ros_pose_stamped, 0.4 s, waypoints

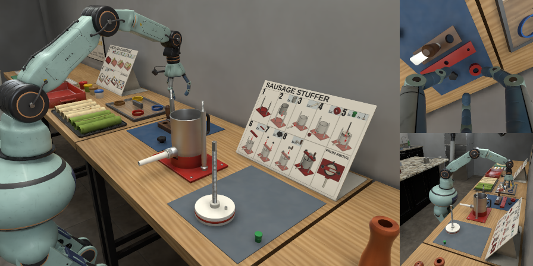R 628 112 150, 8 1 -100, 87 49 7, 65, tips 0 -41 147, 35 20 147, -35 20 147. Base. Camera -178 -1087 566, 56 73 -40, 78 -62 -3
pose: {position: {x: 0.6277, y: 0.1121, z: 0.1500}, orientation: {x: 0.505, y: 0.862, z: 0.024, w: 0.032}}
gripper: {position: 0.0654}
thumb: {thumb_x: 0.0000, thumb_y: -0.0409, thumb_z: 0.1465}
index: {index_x: 0.0351, index_y: 0.0203, index_z: 0.1470}
middle: {middle_x: -0.0352, middle_y: 0.0202, middle_z: 0.1471}
base: {forward: 0.0000, left: 0.0000, turn_left: 0.000}

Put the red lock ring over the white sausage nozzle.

pose: {position: {x: 0.6869, y: 0.1246, z: 0.0743}, orientation: {x: 0.504, y: 0.862, z: 0.026, w: 0.035}}
gripper: {position: 0.0651}
thumb: {thumb_x: 0.0000, thumb_y: -0.0410, thumb_z: 0.1465}
index: {index_x: 0.0352, index_y: 0.0202, index_z: 0.1469}
middle: {middle_x: -0.0353, middle_y: 0.0202, middle_z: 0.1470}
base: {forward: -0.0001, left: 0.0000, turn_left: 0.000}
